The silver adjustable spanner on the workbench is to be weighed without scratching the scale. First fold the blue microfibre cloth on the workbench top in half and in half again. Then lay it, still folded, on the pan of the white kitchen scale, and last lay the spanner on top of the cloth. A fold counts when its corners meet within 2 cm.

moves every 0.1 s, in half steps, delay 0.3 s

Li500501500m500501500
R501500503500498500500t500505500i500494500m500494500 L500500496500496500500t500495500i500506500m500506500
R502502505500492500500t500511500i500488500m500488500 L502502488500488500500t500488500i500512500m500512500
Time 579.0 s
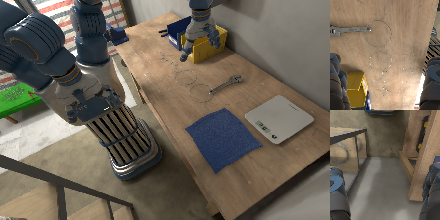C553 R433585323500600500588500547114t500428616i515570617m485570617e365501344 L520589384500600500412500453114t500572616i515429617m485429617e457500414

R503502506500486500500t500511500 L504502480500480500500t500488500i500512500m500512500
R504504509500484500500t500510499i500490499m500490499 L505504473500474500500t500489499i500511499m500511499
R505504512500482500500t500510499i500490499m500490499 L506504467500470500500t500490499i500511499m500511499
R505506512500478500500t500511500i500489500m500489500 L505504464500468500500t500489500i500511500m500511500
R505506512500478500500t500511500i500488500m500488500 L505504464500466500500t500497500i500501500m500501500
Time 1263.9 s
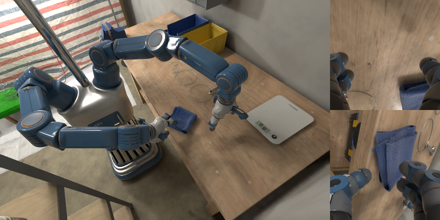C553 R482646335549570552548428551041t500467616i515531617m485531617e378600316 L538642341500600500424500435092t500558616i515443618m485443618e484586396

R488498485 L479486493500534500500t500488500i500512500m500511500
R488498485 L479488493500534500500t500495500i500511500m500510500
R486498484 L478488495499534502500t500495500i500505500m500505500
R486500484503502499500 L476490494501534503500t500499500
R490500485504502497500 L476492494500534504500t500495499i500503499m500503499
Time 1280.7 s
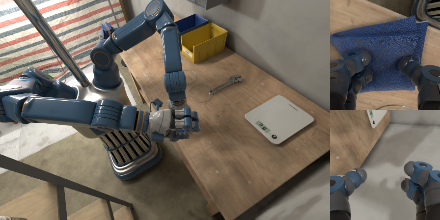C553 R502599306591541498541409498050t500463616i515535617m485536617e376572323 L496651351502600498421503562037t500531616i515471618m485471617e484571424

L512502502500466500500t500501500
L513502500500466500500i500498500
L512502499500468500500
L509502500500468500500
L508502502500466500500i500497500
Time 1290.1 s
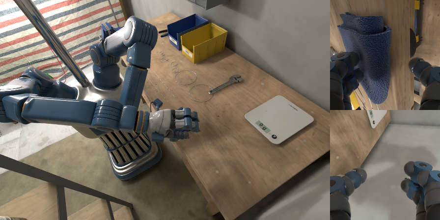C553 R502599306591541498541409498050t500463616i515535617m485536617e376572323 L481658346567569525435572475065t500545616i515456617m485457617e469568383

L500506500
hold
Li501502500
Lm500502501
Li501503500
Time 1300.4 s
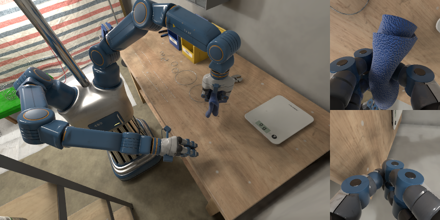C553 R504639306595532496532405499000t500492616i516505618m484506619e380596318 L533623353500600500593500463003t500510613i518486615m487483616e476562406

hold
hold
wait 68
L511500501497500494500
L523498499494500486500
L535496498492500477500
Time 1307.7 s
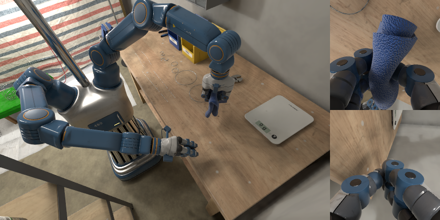C553 R504639306595532496532405499000t500492616i516505618m484506619e380596318 L533623353500600500593500463003t500510613i518486615m487483616e476562406

L545496496488500471500
L551498498487498468500
L554498497487498468500
L554498497485500467500
L554496497486500466500
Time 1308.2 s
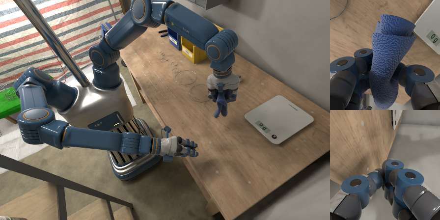C553 R504639306595532496532405499000t500492616i516505618m484506619e380596318 L543623352522597492590477464003t500510613i518486615m487483615e475559409

L554496497486500466500
L553498494485500467500
L555500495485500467500
L556502496486500466500
L557502494486500466500
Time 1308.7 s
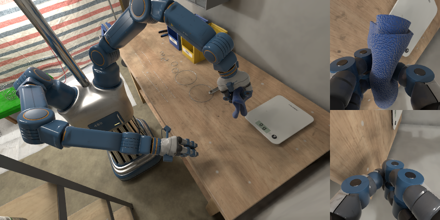C553 R504639306595532496532405499000t500492616i516505618m484506619e380596318 L558622351549585480579447469003t500510614i518487615m486484615e475557412

L558504492486500466500
L556506493487500468500
L551506493488500471500
L544502494491500475500e496518448
L532502494493500483500e500520466
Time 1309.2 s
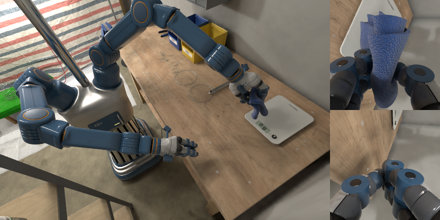C553 R504639306595532496532405499000t500492616i516505618m484506619e380596318 L573624349572563471558422477003t500511614i518487615m486484615e476560407

L525506495495500488500e513524493
L523504494495500488500e524528519
L527500496494500486500e528532528
L529502497493500483500
L543506491490500477500
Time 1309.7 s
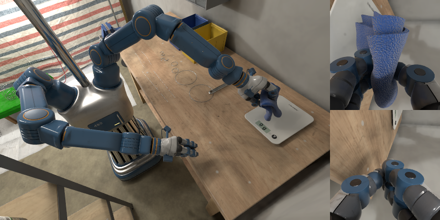C553 R504639306595532496532405499000t500492616i516505618m484506619e380596318 L582626348581549467545413481003t500511614i518487615m486484615e478566402

L559508491488500471500
L563510492487500468500
L553508494488500471500
L540504496492500477500
L526504498494500486500
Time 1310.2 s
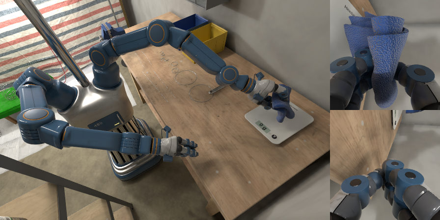C553 R504639306595532496532405499000t500492616i516505618m484506619e380596318 L595628346589527464525404490003t500511614i518487615m486484615e487585407

L512502499496500491500
hold
hold
hold
hold
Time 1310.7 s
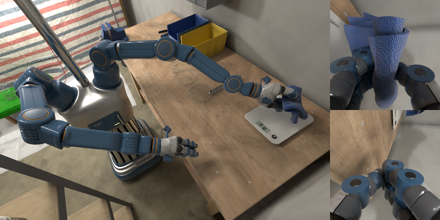C553 R504639306595532496532405499000t500492616i516505618m484506619e380596318 L601629345592515463514401495003t500511614i518487615m486484615e489599406

L500500500
hold
hold
hold
hold
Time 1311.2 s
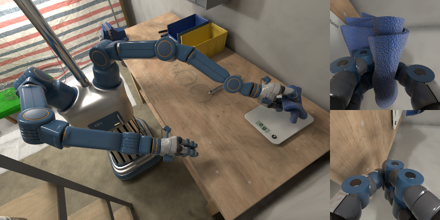C553 R504639306595532496532405499000t500492616i516505618m484506619e380596318 L601629345592515463514401495003t500511614i518487615m486484615e489599406

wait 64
L499500502
L498510499
L498522499
L499530497
L498530499
L494528499502500501500
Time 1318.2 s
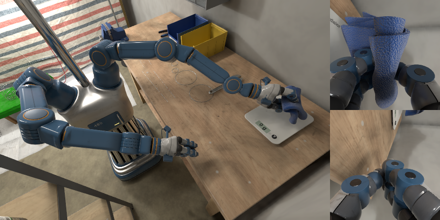C553 R504639306595532496532405499000t500492616i516505618m484506619e380596318 L601632345592515463514401495003t500511614i518487615m486484615e489601405

L490524502501500503500
L485518503502500505500
L480514508504500509500
L479512509505500512500
L481512510506500514500
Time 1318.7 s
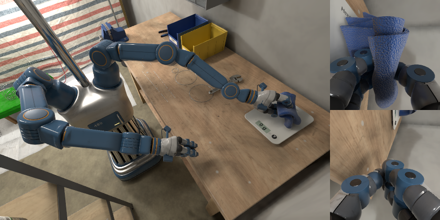C553 R504639306595532496532405499000t500492616i516505618m484506619e380596318 L599639345591517463516401494003t500511614i518487615m486484615e489603406

L485510508505500516500
L486506504506500514500
L492502503
L497500501
hold
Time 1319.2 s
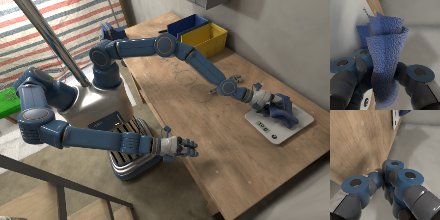C553 R504639306595532496532405499000t500492616i516505618m484506619e380596318 L594642347588531464528405489003t500511614i518487615m486484615e489594408

hold
hold
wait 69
L499498502505502498500
L499498502512504495500
L498496499516506491500
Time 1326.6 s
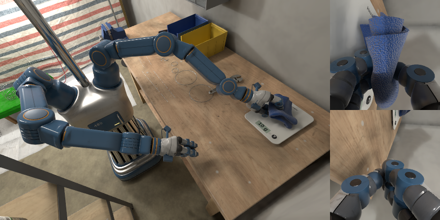C553 R504639306595532496532405499000t500492616i516505618m484506619e380596318 L594642347588531464529405488003t500511614i518487615m486484615e489594408

L497496496522508489500
L499496497525508486500
L498496499526508484500
L498496499528508485500
L498496499527508487500
